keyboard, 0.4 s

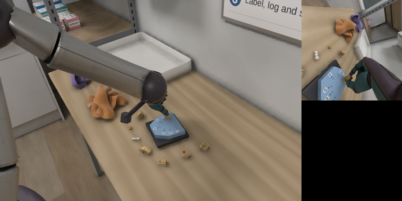R -22 532 639, 41 89 22, -49 0 87, 4, tips 15 32 124, 16 59 126, 6 44 69, -10 41 61, -22 40 55. Camera 604, -7 60 79, 99 12 0

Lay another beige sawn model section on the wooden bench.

> a2 f15 w76 i3 l6 x4
